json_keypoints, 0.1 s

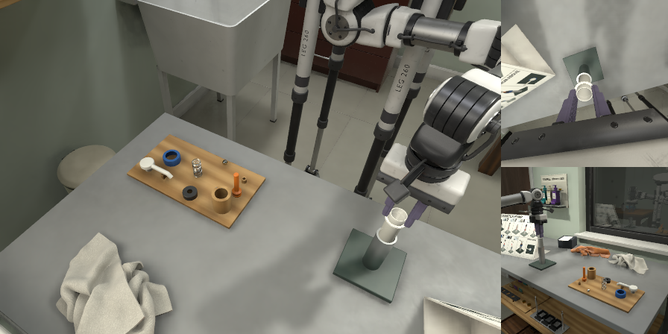R 632 310 191, 0 0 -100, 1 -100 0, 27. Base. Camera 1050 299 678, -54 -39 -75, -59 80 1
{"arm": {"points": [632.4, 309.6, 311.2, 631.7, 333.1, 191.2, 632.1, 285.9, 191.3]}, "base": [0.0, 0.0, 0.000]}

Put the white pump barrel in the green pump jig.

{"arm": {"points": [633.1, 309.1, 297.2, 632.6, 329.0, 177.2, 633.0, 289.1, 177.3]}, "base": [-0.1, 0.1, 0.000]}
